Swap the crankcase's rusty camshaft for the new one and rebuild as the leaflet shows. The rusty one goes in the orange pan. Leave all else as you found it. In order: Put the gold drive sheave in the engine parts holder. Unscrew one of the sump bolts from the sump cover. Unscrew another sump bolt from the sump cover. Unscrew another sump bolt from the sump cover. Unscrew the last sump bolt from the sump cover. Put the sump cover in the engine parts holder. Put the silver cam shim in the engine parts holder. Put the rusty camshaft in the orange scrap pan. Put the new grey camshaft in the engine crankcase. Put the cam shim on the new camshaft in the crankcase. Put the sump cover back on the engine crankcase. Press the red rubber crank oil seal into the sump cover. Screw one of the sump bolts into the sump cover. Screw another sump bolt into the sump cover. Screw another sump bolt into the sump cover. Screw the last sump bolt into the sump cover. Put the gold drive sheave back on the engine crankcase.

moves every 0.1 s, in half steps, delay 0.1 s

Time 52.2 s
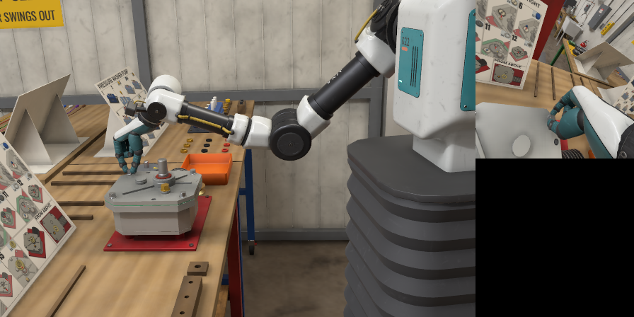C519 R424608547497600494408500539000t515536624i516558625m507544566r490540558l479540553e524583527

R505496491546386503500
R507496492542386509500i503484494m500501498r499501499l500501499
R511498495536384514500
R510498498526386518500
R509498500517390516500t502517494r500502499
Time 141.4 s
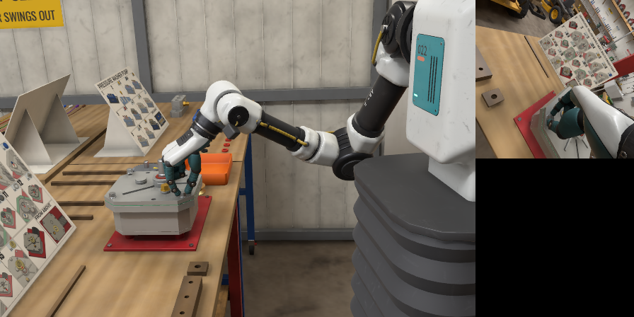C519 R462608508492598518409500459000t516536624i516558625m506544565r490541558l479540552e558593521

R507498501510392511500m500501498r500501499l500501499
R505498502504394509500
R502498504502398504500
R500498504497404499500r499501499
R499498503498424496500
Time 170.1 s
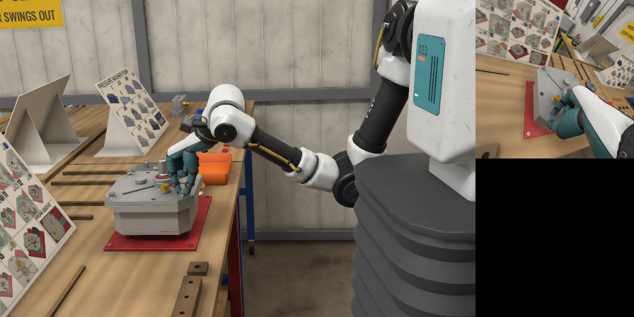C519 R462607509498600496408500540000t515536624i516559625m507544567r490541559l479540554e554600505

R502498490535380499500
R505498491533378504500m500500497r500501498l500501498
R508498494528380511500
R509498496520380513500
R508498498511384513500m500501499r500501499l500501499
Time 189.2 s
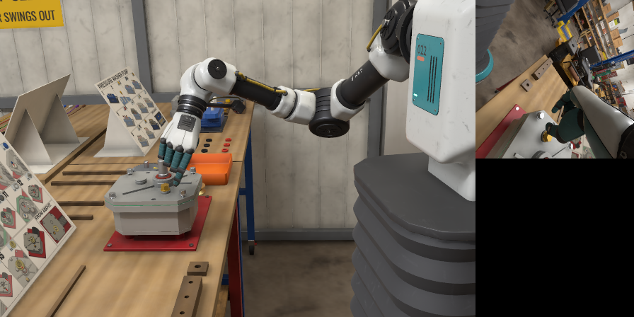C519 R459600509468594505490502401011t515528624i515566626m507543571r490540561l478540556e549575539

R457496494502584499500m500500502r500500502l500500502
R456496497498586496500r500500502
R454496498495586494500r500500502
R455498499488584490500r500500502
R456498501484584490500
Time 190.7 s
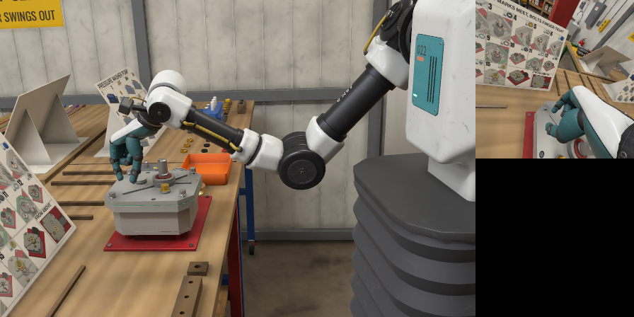C519 R429599511487598484424501566011t515528624i515566626m507543574r490540566l479539560e525588492

R472502498489574519500
R477506498494560514500
R486512498496542511500
R493514499498526505500
R499510498499512503500
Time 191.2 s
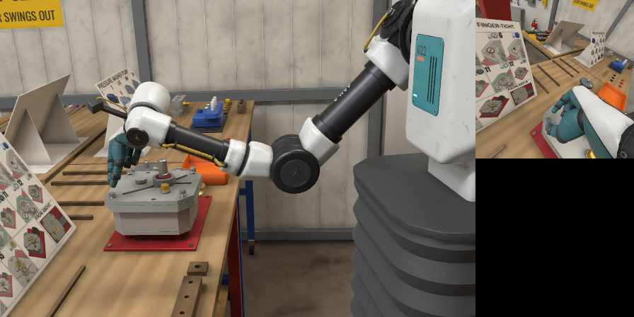C519 R422601511468594488464500593011t515528624i515566626m507543574r490540566l479539560e521586484

hold
hold
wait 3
R504494498
hold
hold
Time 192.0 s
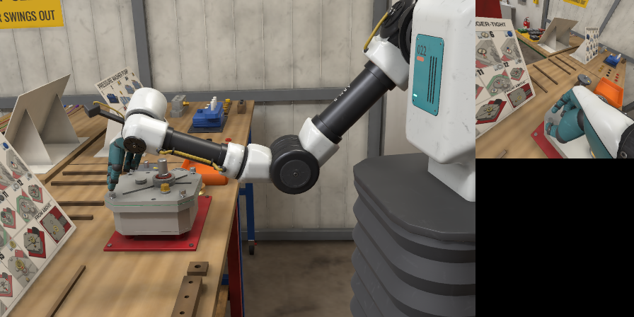C519 R422602511466594489469500595011t515528624i515566626m507543574r490540566l479539560e521586483

hold
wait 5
R502508499
R503520501
R503528501
R504524498
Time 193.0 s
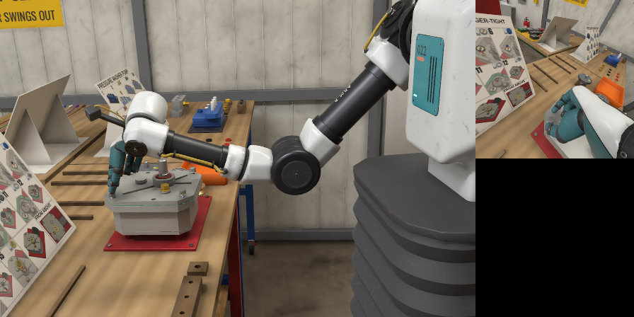C519 R422605512467594489469500595011t515528624i515566626m507543574r490540566l479539560e522586483

R503514496
hold
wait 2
R502496499t500505500i500494500
R502494499500498500500
R502494499500496500500i501493500
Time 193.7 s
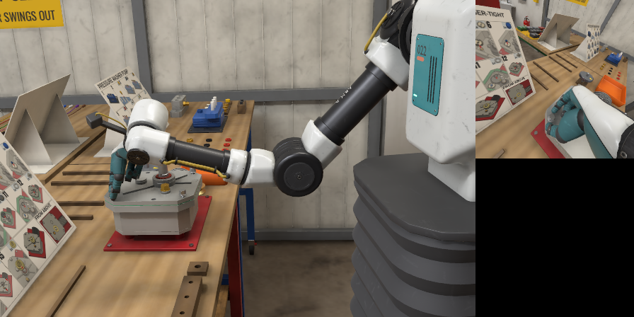C519 R422608511466594489469500595010t515529624i515565626m507543574r490540566l479539560e523587483

R502494499t500504500i501493500
R502496499500496500500t500504500i500498499
R501496497500496500500t500504500
R503496496502494499500t500503499i501492498
R502496499503488496500t501509497i503485496m500500498r500500498l500500498
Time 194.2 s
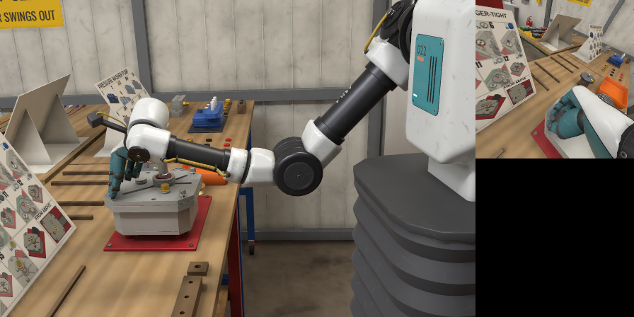C519 R422608512467594488466500594002t515535625i515560626m507543574r490540566l479539560e523587484

R500496500505466493500t502514495i504478493m500500497r500500497
R499496498507444488500t501516494i503479492m500500497r500500497l501500497
R496494497515420481500m500500497r500500497
R496494495522404476500m500500497r500500497l501501498
R497496493531394476500m500500497r500500497l501500498
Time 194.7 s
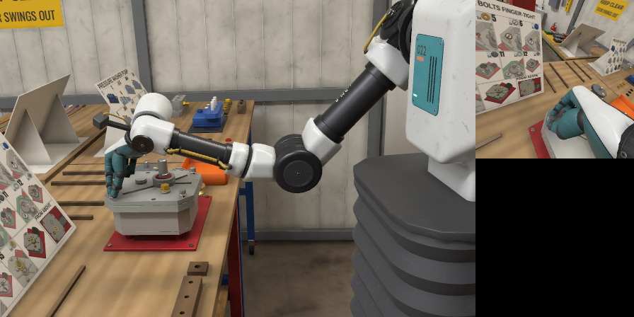C519 R422608512483597485430499572000t515535624i516557626m507543570r490540562l479540556e523586491

R498496492537392480500m500500497r500500497l500500498
R502496490543390488500
R504496489544392494500m500500497r500501497l500500498
R506498490544392503500
R510498493540392509500m500500497l500501498
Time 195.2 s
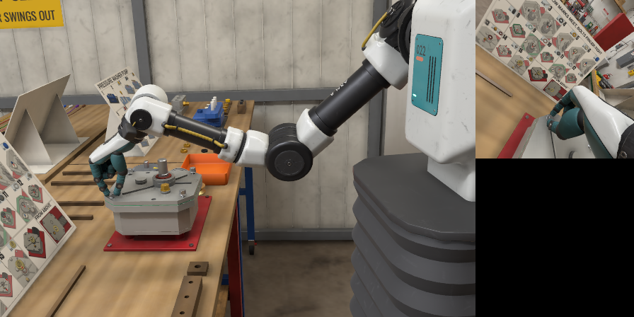C519 R421608511499600509400499498000t515535624i516557626m507544566r490540558l479540554e521583496

R512500497532392516500
R511500499524394517500m500501498r499501499
R510498502517398516500
R509498505511406513500t502516494r499501499l500501499
R506498504503428507500
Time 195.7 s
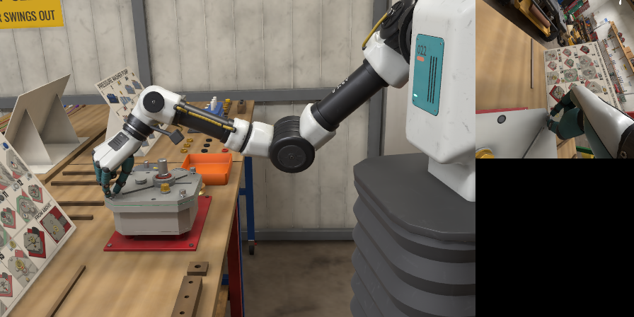C519 R422608511471593522439500421001t515535624i516557626m507544563r490542556l478541552e523582506

R504498505500450504500
R503498501501472502500
hold
hold
hold
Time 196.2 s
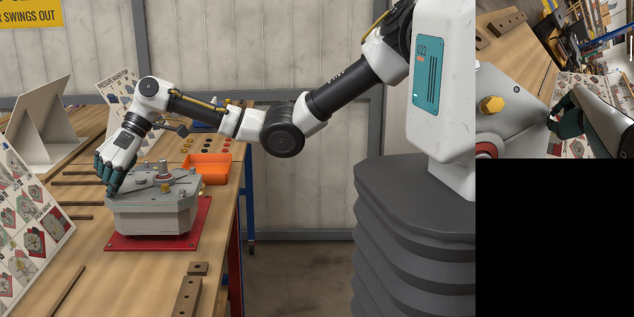C519 R422608511460591511474500403001t516535624i516557626m507545563r490542556l478542551e520576511

Rt501508498i502490497
Rt501500500i500499500
R502498499500508500500t500498500i500502500
R502498499499522498500t500496500i500504500
R500498496497548495500t499492500i499508499m500500502r500499502l500499501
R499496494496574491500t499494500i499508498m500497504r500499506l501497503
R498494492489594487500t499498500i499505499m500499507r500499505l500499504
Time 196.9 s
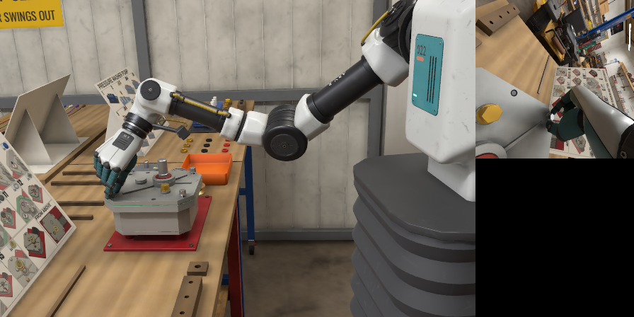C519 R422608512464592516460500409008t516530624i516563626m507545563r490542556l478541551e521578510

R497492493484608486500i500501500m499500504l501499503
R494492496474612484500i500498500m499500503r500500502l500501504
R494494501466614485500m500500502r500500502
R497494504460614491500t505500501i500498500m500500502r500500502
R503496501456614497500t508500501m500500502r500500502l500500501
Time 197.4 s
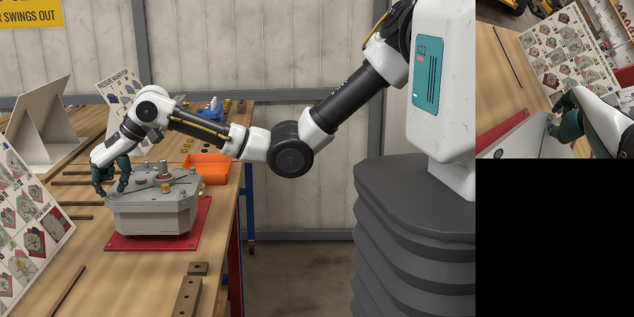C519 R421608512494598517404499472011t509529623i515567625m506543570r490541562l478540557e521583498

R506496499455612508500m500500502r500500502
R508496503457614516500t501500500m500500502r500500502
R508498503462614523500t499500500m500500502l501499501
R507498501470614526500m500501502
R507500497479614526500
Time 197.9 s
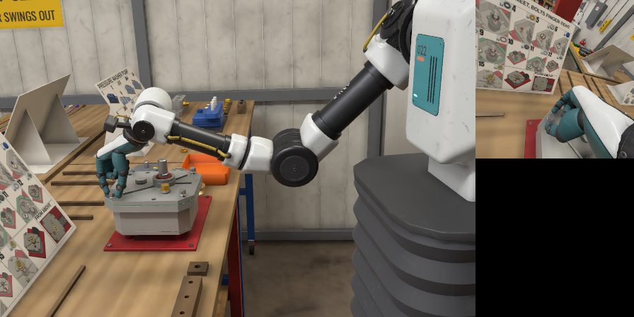C519 R422608512488598486421499562010t516528624i515566625m506542573r490541565l478540558e523586492

R507500492485614525500
R506498490494612521500l500500501
R504498489500612513500
R502496490501598506500
R500494491501576502500
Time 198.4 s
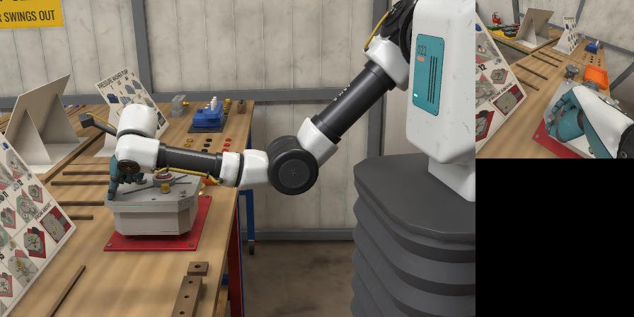C519 R422608511461592501505500600011t516528624i515565625m507543574r490541566l478539560e518583477

R500494496502546499500
hold
R504496498499504498500
R505496497
hold
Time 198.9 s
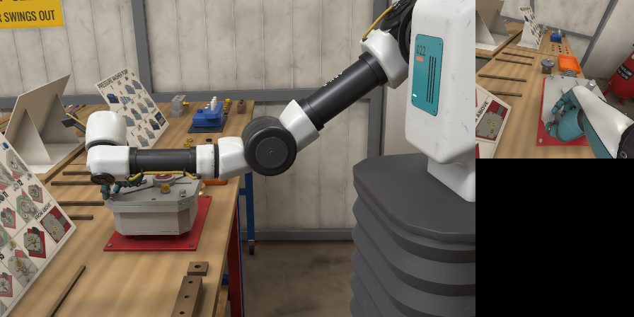C519 R422608511463592516540500592011t516528624i515565625m507543574r490541566l478539560e509572473

Rt499505500i500495500
R502496499500498500500
R502496499501496502500t500505500i501494500
R504496498501496502500t500505500i501494500
R504496498500496500500t500505500i500498500
